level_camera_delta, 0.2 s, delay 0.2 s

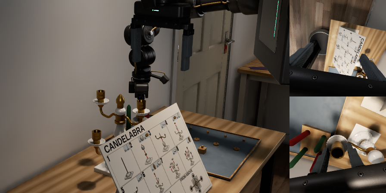R 0 526 1444, 0 100 0, 3 0 -100, 41. L 38 199 872, 0 100 0, -83 1 55, 110. Camera 1507, 1 31 95, 100 -3 0

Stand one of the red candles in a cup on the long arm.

R528481523500490500500 L500500500
